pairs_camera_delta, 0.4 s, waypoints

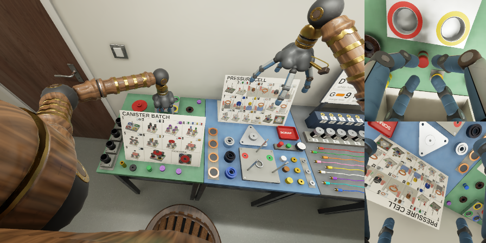R 425 -166 705, 0 57 82, -95 -25 18, 195, tips 0 -110 179, 109 0 179, 0 109 179, -109 0 179. L -106 -58 1012, 0 57 82, 67 -61 42, 37, tips 0 29 179, 28 0 179, 0 -28 179, -29 0 179. Base. Camera 1721, 0 -57 -82

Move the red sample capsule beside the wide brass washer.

R: position x=+0 y=+0 z=+0 thumb thumb_x=+0 thumb_y=+0 thumb_z=+0 index index_x=+0 index_y=+0 index_z=+0 middle middle_x=+0 middle_y=+0 middle_z=+0 ring ring_x=+0 ring_y=+0 ring_z=+0 | L: position x=-4 y=+16 z=+28 rotation rx=-0.1 ry=+0.7 rz=+0.1 grip=+1 thumb thumb_x=+0 thumb_y=+0 thumb_z=+0 index index_x=+0 index_y=+0 index_z=-1 middle middle_x=+0 middle_y=-1 middle_z=+0 ring ring_x=+0 ring_y=+0 ring_z=+0 | base forward=+0 left=+0 turn_left=+0.0
